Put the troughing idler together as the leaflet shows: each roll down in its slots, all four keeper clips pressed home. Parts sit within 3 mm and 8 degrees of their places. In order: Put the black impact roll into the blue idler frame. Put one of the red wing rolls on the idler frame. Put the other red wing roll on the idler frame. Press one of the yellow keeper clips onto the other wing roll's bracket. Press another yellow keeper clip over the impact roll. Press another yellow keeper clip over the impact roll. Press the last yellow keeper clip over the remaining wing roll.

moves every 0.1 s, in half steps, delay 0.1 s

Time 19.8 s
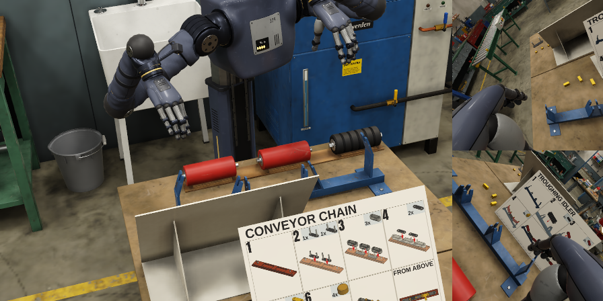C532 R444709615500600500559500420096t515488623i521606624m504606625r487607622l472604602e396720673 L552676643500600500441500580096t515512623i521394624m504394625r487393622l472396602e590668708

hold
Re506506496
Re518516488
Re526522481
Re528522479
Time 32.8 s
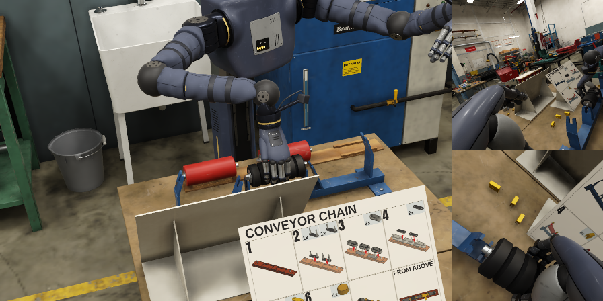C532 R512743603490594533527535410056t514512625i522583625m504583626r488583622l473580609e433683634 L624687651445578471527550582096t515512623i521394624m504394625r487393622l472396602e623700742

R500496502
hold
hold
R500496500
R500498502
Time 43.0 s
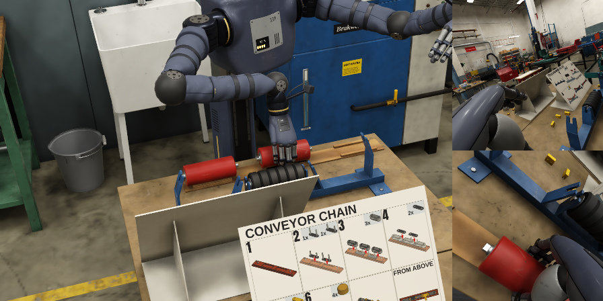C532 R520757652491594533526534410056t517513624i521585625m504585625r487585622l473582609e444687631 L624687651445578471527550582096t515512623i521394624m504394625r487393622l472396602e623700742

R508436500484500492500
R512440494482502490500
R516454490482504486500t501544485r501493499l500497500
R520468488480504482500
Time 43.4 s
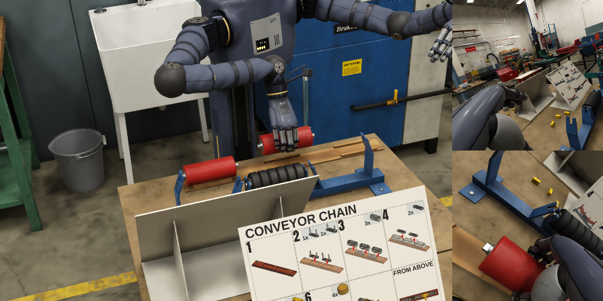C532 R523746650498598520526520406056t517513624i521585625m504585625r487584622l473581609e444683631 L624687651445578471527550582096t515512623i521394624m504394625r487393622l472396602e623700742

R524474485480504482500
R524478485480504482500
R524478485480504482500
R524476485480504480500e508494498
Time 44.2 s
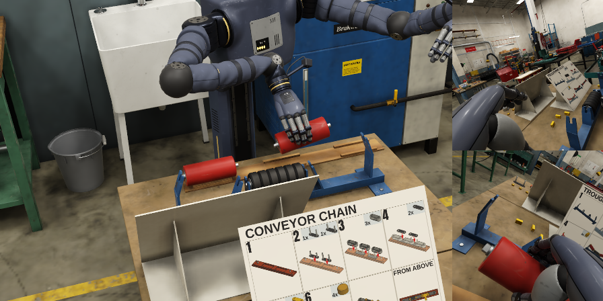C532 R535737642526596489521483404056t515513624i521584625m504585625r488584622l473581609e449684630 L624687651445578471527550582096t515512623i521394624m504394625r487393622l472396602e623700742

R524480485480504480500
R522480487480504482500
R520480488478506485500
R520480488478506485500e530502499
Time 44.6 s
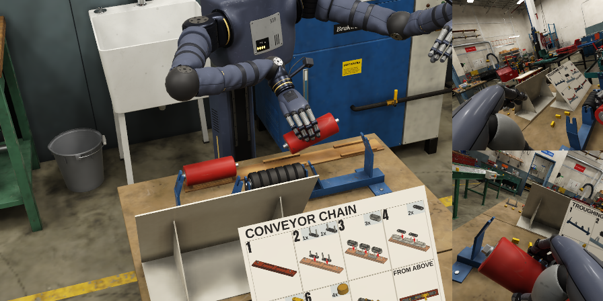C532 R540734637538588473514465407056t515513624i521584625m504584625r488584622l473581609e453686629 L624687651445578471527550582096t515512623i521394624m504394625r487393622l472396602e623700742

R516484488478508487500
R512486486476508491500
R510490488474508493500
R508490490474510493500
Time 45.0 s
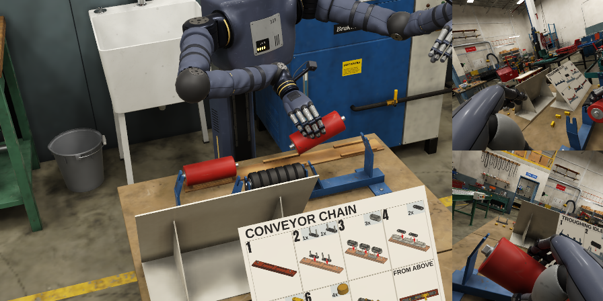C532 R544731633543578455505448415056t514512624i521583625m504584625r488584622l473581609e460688629 L625687651445578471527550582096t515512623i521394624m504394625r487393622l472396602e623700742

R508490490474510493500
R508492490474510493500e536506501
R510492490476510493500e532516503
R512490490476508493500e506566508
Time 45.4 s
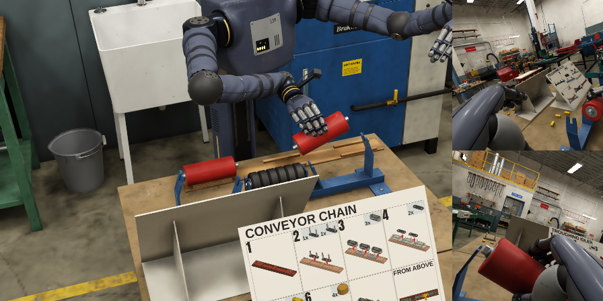C532 R546730630543566438496433426056t514512624i521583625m504584625r488584622l473581609e468692630 L625687651445578471527550582096t515512623i521394624m504394625r487393622l472396602e623700742

R508492488474510493500t504546485i499475495m500488498l501498500e484604514
R504492484474512493500e486594520
R506488484474510493500e494566518
R508488486474508493500e502548514
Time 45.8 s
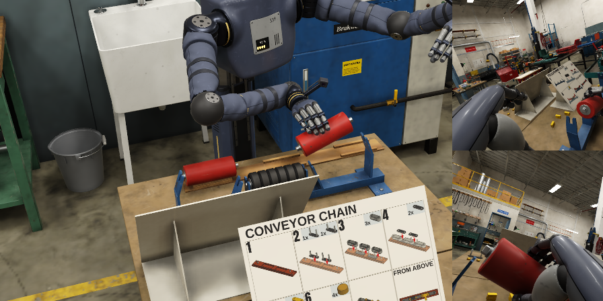C532 R548728625540550423487421441056t514512624i521583625m503583625r488583621l473580609e466711633 L624687651445578471527550582096t515512623i521394624m504394625r487393622l472396602e623700742

R510490484476508493500e504536512
R512492482478508493500e506530514
R513500478484504494500e502530514
R513508476490502498500e498530512
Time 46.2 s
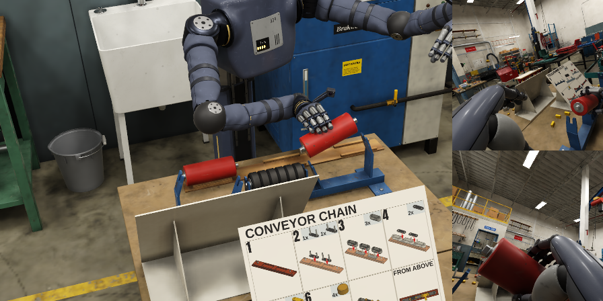C532 R550727620538536415480413455056t514511624i521582625m503583625r488583621l473580609e467718636 L625687651445578471527550582096t515512623i521394624m504394625r487393622l472396602e623700742

R514514480e496530514
R512516488t505547485i500476496m501489498l500500501e496530516
R508516496
R506514502r500494500l499498500e500522512
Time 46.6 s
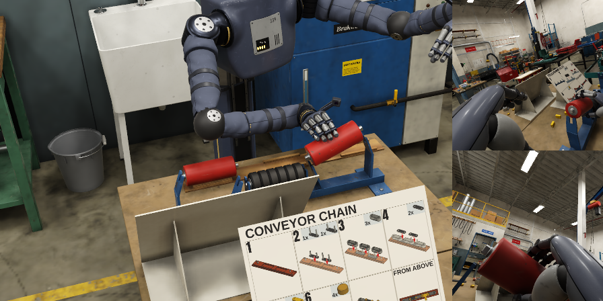C532 R553731617537535414480412456056t514511624i521582625m504583625r488583621l473581609e466725639 L625688651445578471527550582096t515512623i521394624m504394625r487393622l472396602e623700742

Rt505547485l499499500
R500498504
hold
Rt505547485l501498500
hold
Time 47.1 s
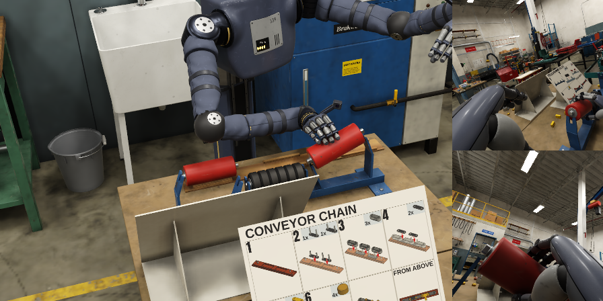C532 R554733617537534414480412456056t515511624i521582625m504583625r488583622l472580609e466727640 L625687651445578471527550582096t515512623i521394624m504394625r487393622l472396602e623700742

hold
hold
R498496504
hold
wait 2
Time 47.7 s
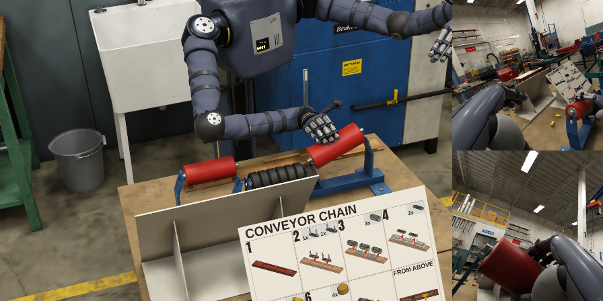C532 R554733617537534414480412456056t516511624i521582625m504583625r488582622l473579609e466727640 L625687651445578471527550582096t515512623i521394624m504394625r487393622l472396602e623700742

R500496502
R502498502e500512506
R504502502500500502500
R502504500502502504500e498516510
R502502500
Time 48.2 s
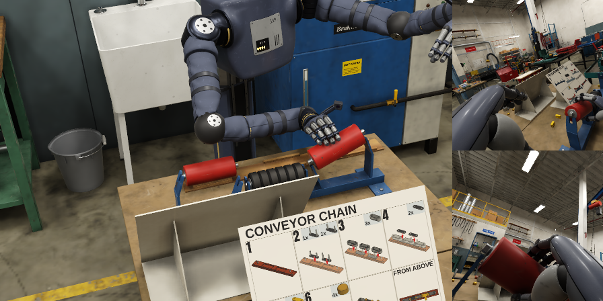C532 R554734617536536414481412456056t516511624i521583625m504583625r488582622l473579609e466729642 L625687651445578471527550582096t515512623i521394624m504394625r487393622l472396602e623700742

Re498514510
hold
hold
R500496502
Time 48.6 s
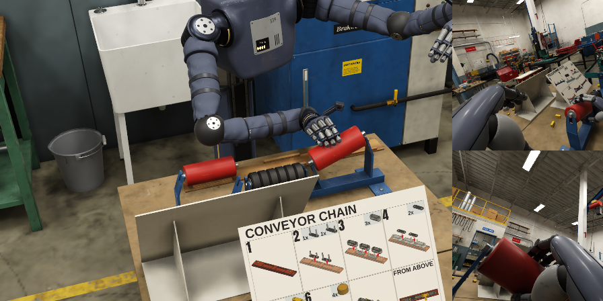C532 R554735617536536414481413455056t516511624i521582625m504583625r488582622l473579609e466731643 L624687651445578471527550582096t515512623i521394624m504394625r487393622l472396602e623700742

hold
hold
R500498504
R500500504e498512508
R502504506498500502500
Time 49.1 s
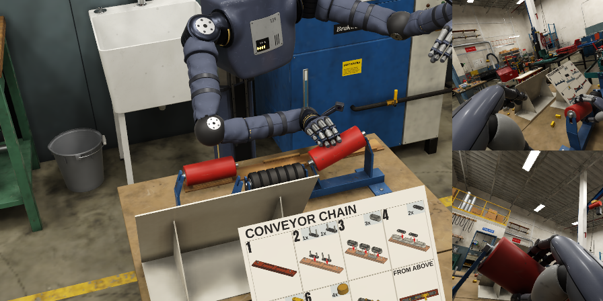C532 R555735617536536414481412455056t516511624i521582625m504583625r488582622l473579609e466733644 L625687651445578471527550582096t515512623i521394624m504394625r487393622l472396602e623700742

R502508506e498516512
R502506504t502547485m500490499l499500500
R502506504
hold
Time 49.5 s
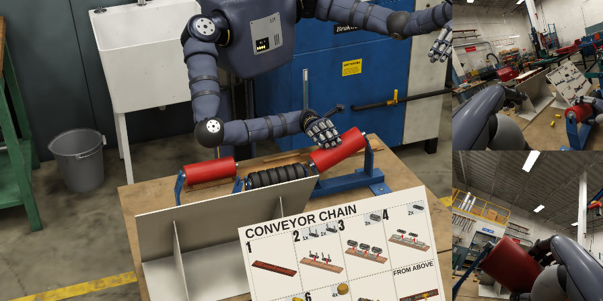C532 R555737617536536414481412456056t518512624i521583625m503583625r487582622l473579609e466735646 L624687651445578471527550582096t515512623i521394624m504394625r487393622l472396602e623700742

Rt499546485i500474496m501490498r501495499
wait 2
Rt497546485i501473495
R498498502
hold
R496500502
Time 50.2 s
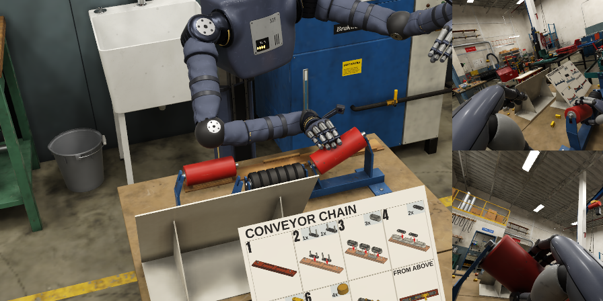C532 R555737617536536414481412456056t518512624i521584625m503583626r488581622l472579609e466735646 L624687651445578471527550582096t515512623i521394624m504394625r487393622l472396602e623700742

Rt496546485
hold
hold
R496492502
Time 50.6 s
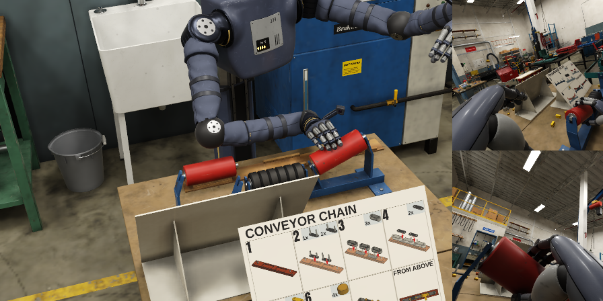C532 R556738617536536414482412456056t515512624i521583625m504583626r488582622l472579609e466735646 L625688651445578471527550582096t515512623i521394624m504394625r487393622l472396602e623700742

R496492502
R496494502
R498498502
R500502502498500502500
R500504502
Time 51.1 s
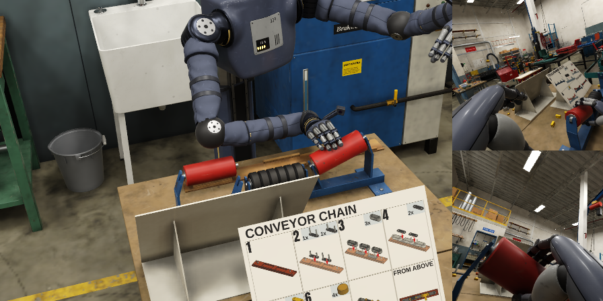C532 R556739617535536414482412456056t513512624i522583625m504583626r488583621l472580609e466735646 L625687651445578471527550582096t515512623i521394624m504394625r487393622l472396602e623700742

R498504502i499475496r500494500
R498502502
hold
hold
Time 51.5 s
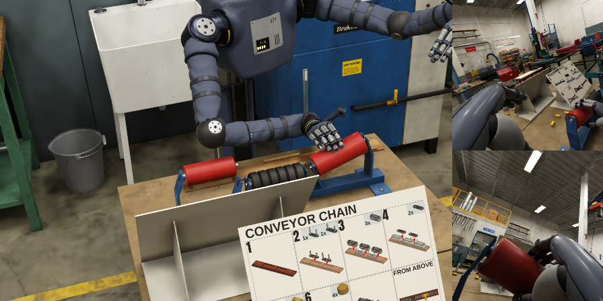C532 R556740617535536414483412456056t513512624i521583625m504584626r488583622l472580609e467736647 L625687651445578471527550582096t515512623i521394624m504394625r487393622l472396602e623700742

R496500500
R498502502500500498500
R498502502502500496500
R498500502502500496500t502546485l500498500
hold
